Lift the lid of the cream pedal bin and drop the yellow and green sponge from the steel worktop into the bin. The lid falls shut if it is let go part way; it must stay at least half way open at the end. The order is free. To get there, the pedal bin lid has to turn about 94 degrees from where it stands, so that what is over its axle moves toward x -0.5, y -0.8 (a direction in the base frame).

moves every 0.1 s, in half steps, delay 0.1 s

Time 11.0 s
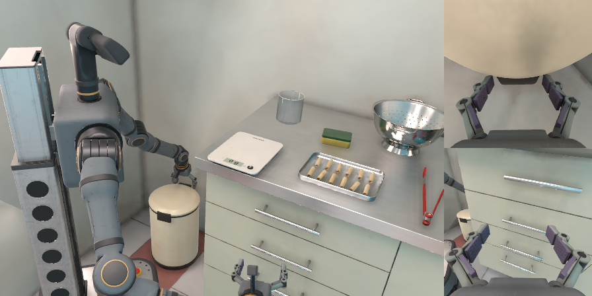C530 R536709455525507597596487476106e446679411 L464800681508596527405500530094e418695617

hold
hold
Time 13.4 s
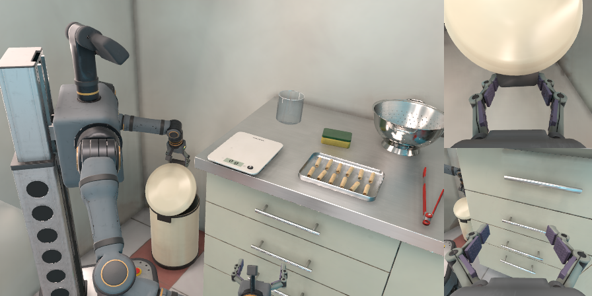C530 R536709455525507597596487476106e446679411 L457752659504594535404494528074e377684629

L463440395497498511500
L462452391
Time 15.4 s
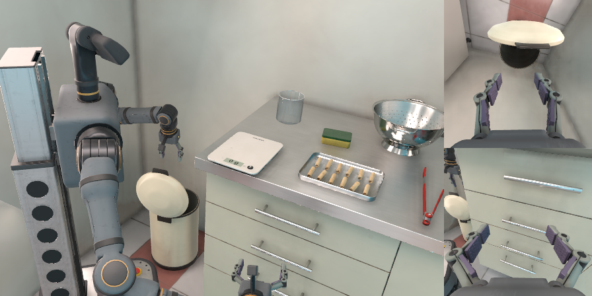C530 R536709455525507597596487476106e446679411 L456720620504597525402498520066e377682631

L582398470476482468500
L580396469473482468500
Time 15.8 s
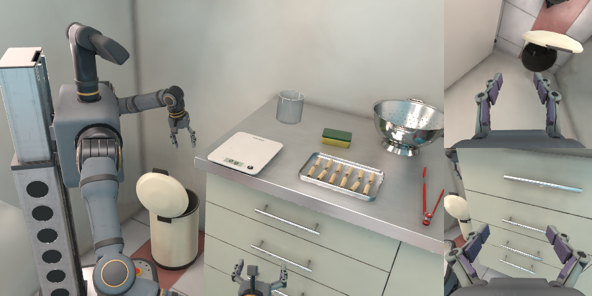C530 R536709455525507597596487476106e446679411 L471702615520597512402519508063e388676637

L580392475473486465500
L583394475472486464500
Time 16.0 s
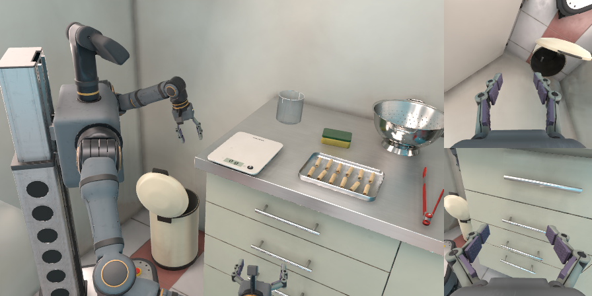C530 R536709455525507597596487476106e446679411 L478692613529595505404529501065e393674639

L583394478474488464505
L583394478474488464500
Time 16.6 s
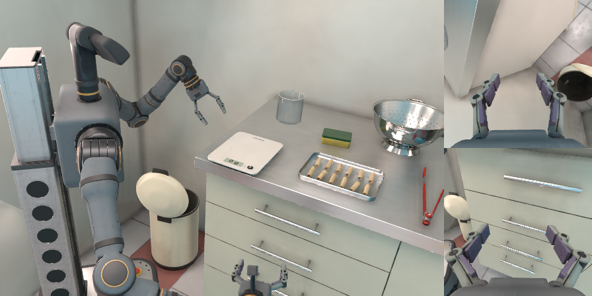C530 R536709455525507596596487476106e446679411 L500665607558581489419556481073e416681632

L587398471473484471504
L589400467468484475500
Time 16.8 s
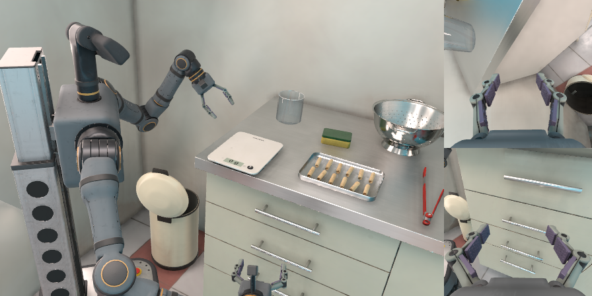C530 R536709455525507596596487476106e446679411 L508656605566574485425561473073e426682627

L589404464468484478500
L589408458465484483500
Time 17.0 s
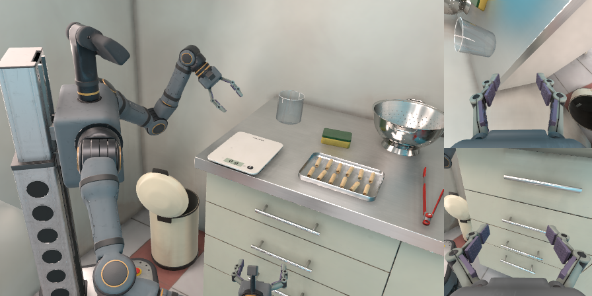C530 R536709455525507596596487476106e446679411 L516647602571568481431563464075e437682620

L590412452465484486500
L593418447464484490500
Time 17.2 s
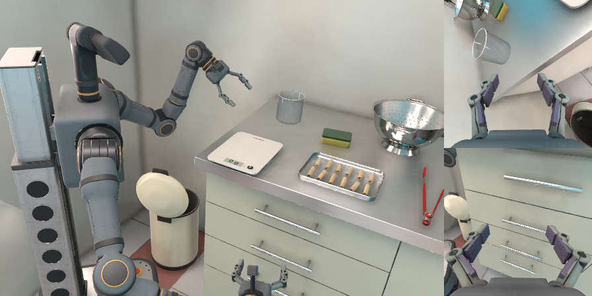C530 R536709455525507596596487476106e446678411 L524639599575562478436561454077e447679613

L594426443463484493500
L596436438462482497500
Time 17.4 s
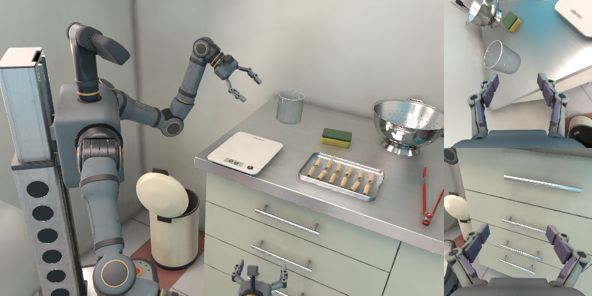C530 R536709455525507596596487476106e446678411 L533632594578558475439557445077e455675605

L599446433462482500506
L600458429463480504500
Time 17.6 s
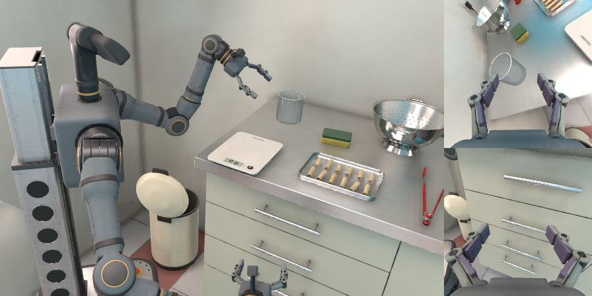C530 R536709455525507596596487476106e446678411 L542627588579555472442550435077e461670598

L603470426464480506500
L603484426464478509500
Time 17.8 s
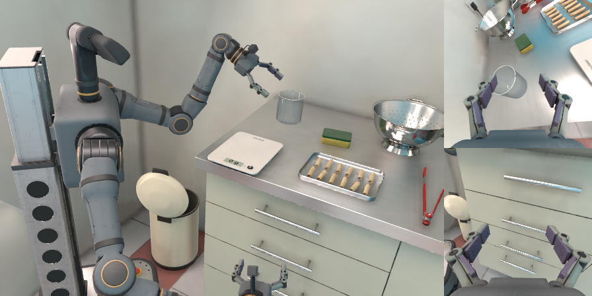C530 R536709455525507596596487476106e446678411 L551624582579553470445541427084e465665591

L603500426466476510500
L602518427467474512500
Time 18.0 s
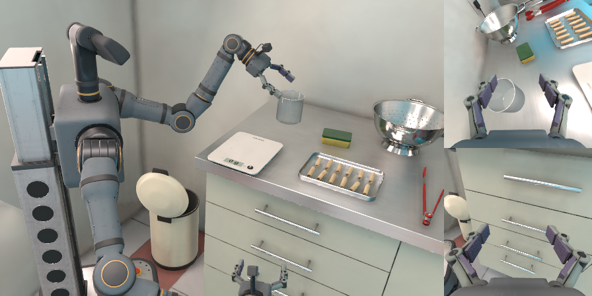C530 R536709455525507596596487476106e446678411 L561622575579553470449531420083e468659584

L597534429468474510500
L593550433471474510500
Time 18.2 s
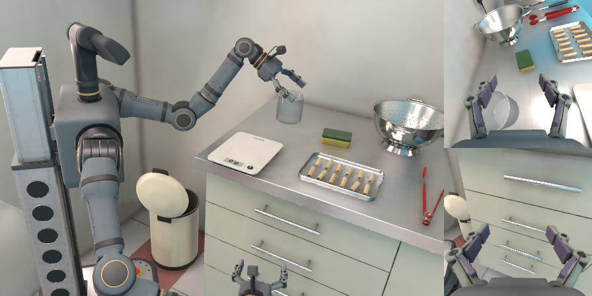C530 R536709455525507596596487476106e446678411 L570625569579553471454520413083e470655579

L586562440473474509500
L571562450477476508500
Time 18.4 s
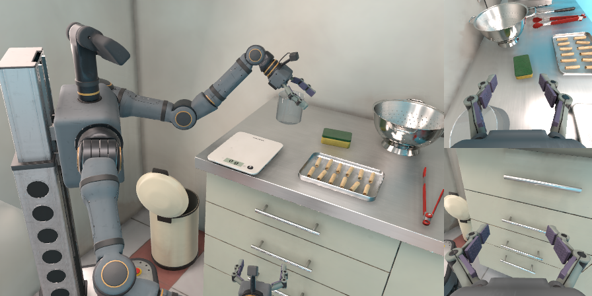C530 R536709455525507596596487476106e446678411 L579629563579554472461511409083e471652575

L554552464481480506500
L529532478
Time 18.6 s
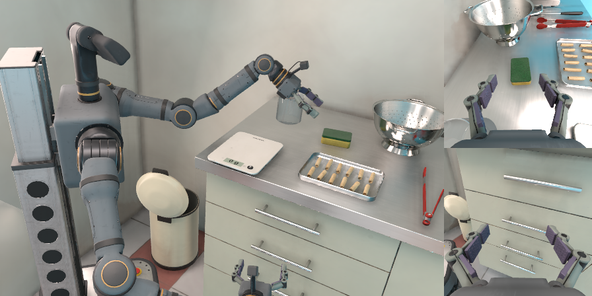C530 R537709455525507596596487476106e446678411 L585635558580554474467503406084e472649572

L512512492496494501500
hold
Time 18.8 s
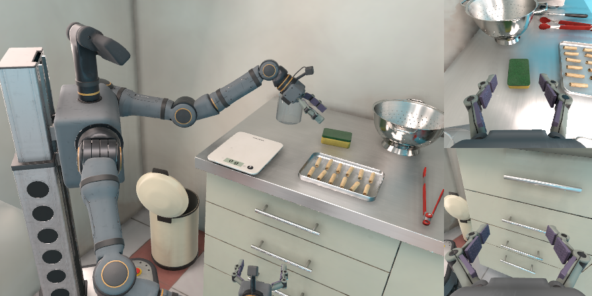C530 R537709455525507597596487476106e446678411 L588638557580555475470500405084e472647571

hold
hold
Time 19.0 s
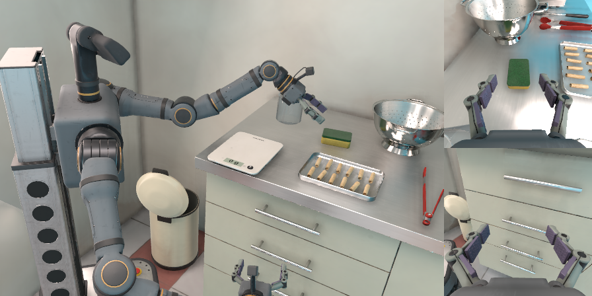C530 R536709455525507597596487476106e446678411 L588638557580555475471500404083e472647571

L510524496500500497500
L522550491499500496500
L532572487497502494500
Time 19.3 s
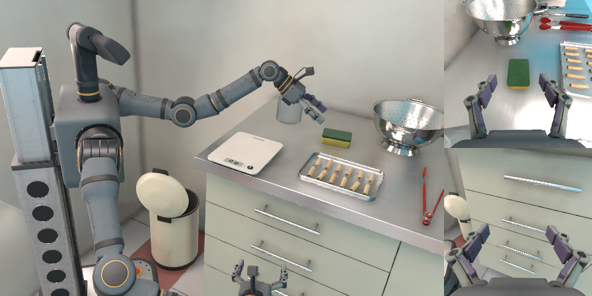C530 R536709455525507597596487476106e446678411 L589639556580554475471500404083e472647571

L532570487
L527562491
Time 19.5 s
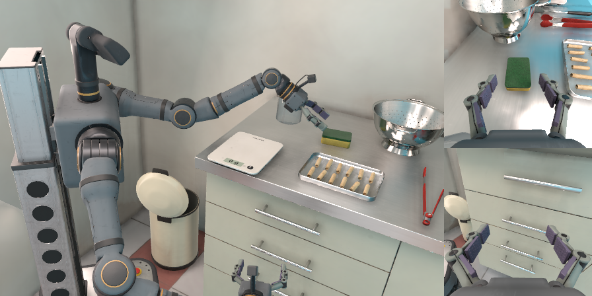C530 R536709455525507597596487476106e446678411 L592645555581553475470500405083e472648570

L519552494
L509532497
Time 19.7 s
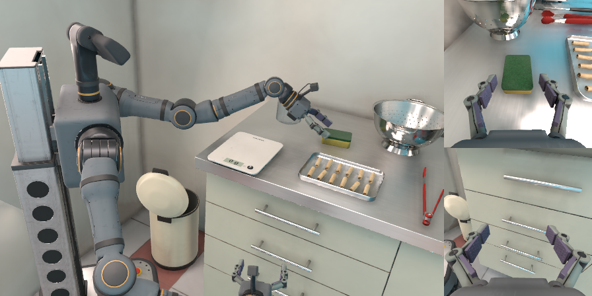C530 R537709455525507597596487476106e446678411 L595652554581552474470500405084e472648570

hold
hold
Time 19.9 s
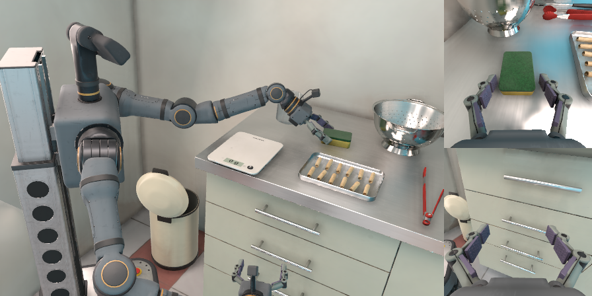C530 R536709455525507597596487476106e446678411 L597656553581552474470500405084e472648570

L496498501500500500462
hold
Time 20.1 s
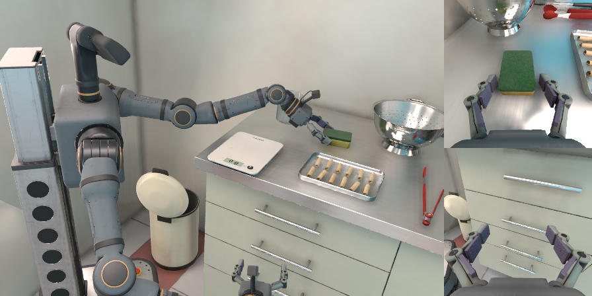C530 R536709455525507597596487476106e446678411 L597656553581552474470500405084e472648570

hold
hold
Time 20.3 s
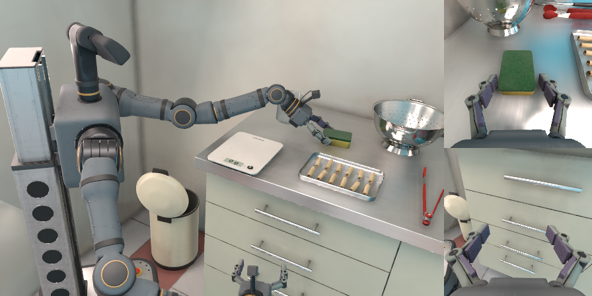C530 R536709455525507597596487476106e446678411 L597656553581552474470500405078e472648570

hold
hold
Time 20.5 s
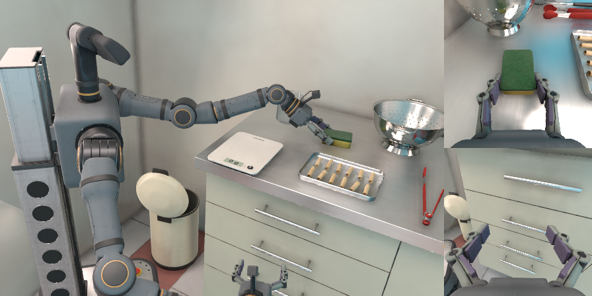C530 R536709455525507597596487476106e446678411 L597656553581552474470500405056e472648570

hold
hold
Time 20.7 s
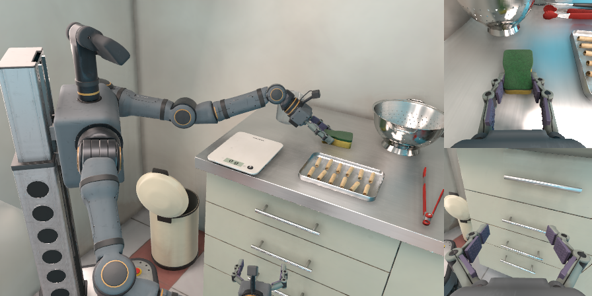C530 R536709455525507597596487476106e446678411 L597656553581552474470500405047e472648570

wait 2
L494470503
L488442505
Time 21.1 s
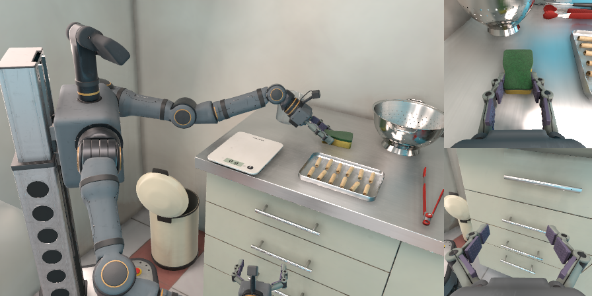C530 R536709455525507597596487476106e446678411 L597656553581552474470500405047e472648570

L480408513
L472396523
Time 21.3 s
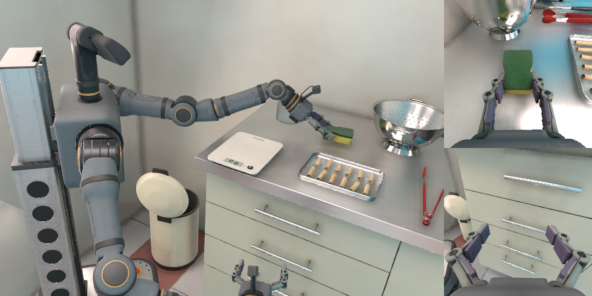C530 R537709455525507597596487476106e446678411 L596650554581552474470500405047e472646570

L463394542500502497500
L458402561
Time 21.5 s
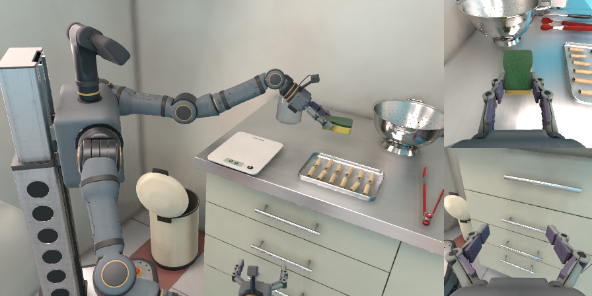C530 R536709455525507597596487476106e446678411 L594641556581552474470500405047e472644571

L450416576503504497500
L447422582
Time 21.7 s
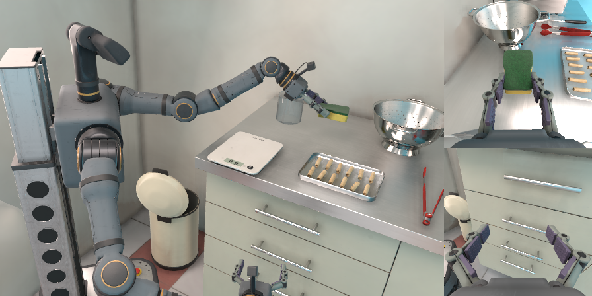C530 R536709454525507597596487476106e446678411 L590632561582551474469500405047e472643574

L440430583504504499500
L439436581503504497500
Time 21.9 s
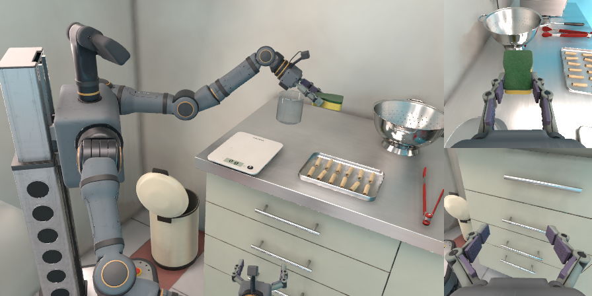C530 R536709455525507597596487476106e446678411 L585626569582551473468502405047e472643577

L445448570
L455460555501504499500
